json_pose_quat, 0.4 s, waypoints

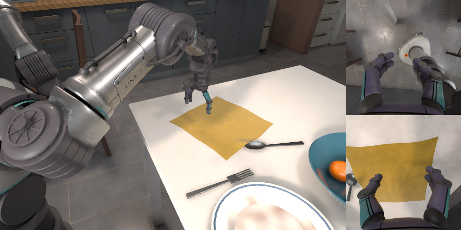R 437 -265 834, 0 0 -100, 43 90 0, 69, tips 0 -40 96, 8 40 97, -8 40 97. L 206 -5 851, 16 -10 -98, -73 -68 -5, 30, tips 0 21 96, 8 -20 97, -8 -20 97. Camera -131 -426 1220, 75 32 -58, 38 -92 -2
{"right": {"position": [0.437, -0.265, 0.834], "rotation": [0.000, -0.222, -0.975, 0.000], "gripper": 0.069, "thumb": [0.000, -0.040, 0.096], "index": [0.008, 0.040, 0.097], "middle": [-0.008, 0.040, 0.097]}, "left": {"position": [0.206, -0.005, 0.851], "rotation": [0.015, 0.913, -0.397, 0.096], "gripper": 0.030, "thumb": [0.000, 0.021, 0.096], "index": [0.008, -0.020, 0.097], "middle": [-0.008, -0.020, 0.097]}}

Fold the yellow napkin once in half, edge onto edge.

{"right": {"position": [0.436, -0.266, 0.799], "gripper": 0.070, "thumb": [0.000, -0.041, 0.096]}, "left": {"position": [0.205, -0.005, 0.817]}}
